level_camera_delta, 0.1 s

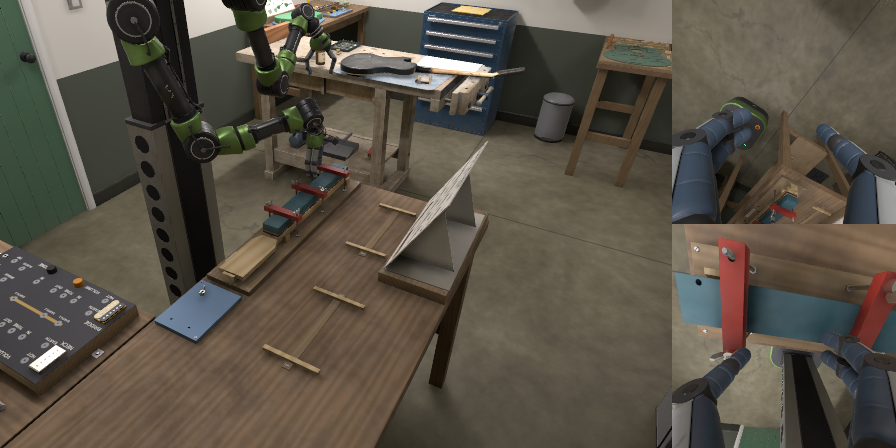R -56 803 1501, 0 100 -1, -24 -1 -97, 77, tips 0 -46 146, 12 49 147, -12 48 147. L -55 640 2073, 0 100 0, 100 0 2, 71, tips 0 45 145, 12 -43 146, -12 -44 146. Base. Camera 1787, 1 57 82, 100 -2 0

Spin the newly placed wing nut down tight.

R492501503500499500499t500501500i500500500m500500500 L500500500t500501499i500500500m500500500 B500500500
